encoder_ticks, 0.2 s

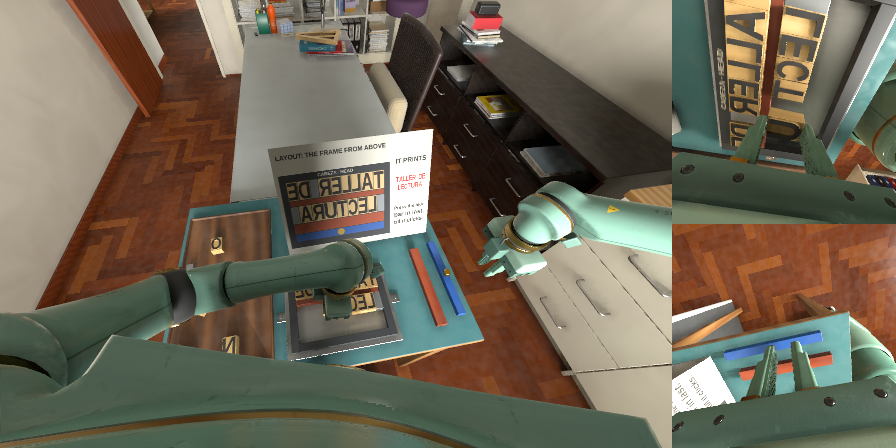R joints 85 59 -111 109 -127 76 -74, 399 -301 131, 0 0 -100, -96 -29 0, 18. L joints 35 15 -73 107 88 -140 56, 285 48 70, -3 14 -99, -97 -25 0, 41. Torso joints 408. Base. Camera 114 9 654, 56 8 -83, 13 -99 0
3016,2715,783,3289,608,2916,1208,18,2443,2217,1222,3262,3051,454,2680,41,408,0,0,2048

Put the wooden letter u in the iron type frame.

3016,2715,783,3289,608,2915,1208,18,2431,2211,1225,3251,3026,475,2683,31,408,0,0,2048
